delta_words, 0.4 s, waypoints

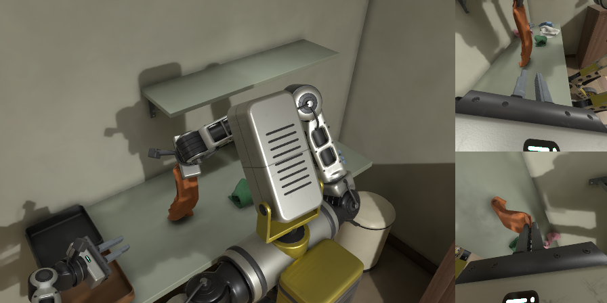R -128 668 828, -21 75 62, -26 -66 71, 4. L -277 776 625, 59 28 76, 65 40 -64, 17. Base. Camera 917, 0 60 80, 100 0 0

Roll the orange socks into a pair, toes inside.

R right 19 up 65 away 30 tipaway 7 cw 12 tipleft 2 close 3 L right 0
